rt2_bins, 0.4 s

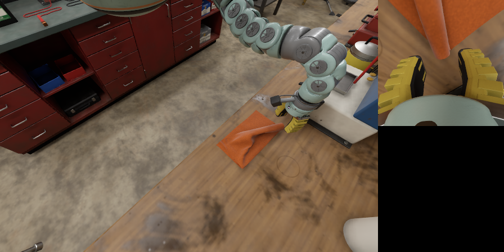R 533 -318 64, 0 0 -100, -18 98 0, 44. Camera 202 -629 522, -1 52 -85, 100 2 0

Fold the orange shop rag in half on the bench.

0 124 127 113 128 128 141 149
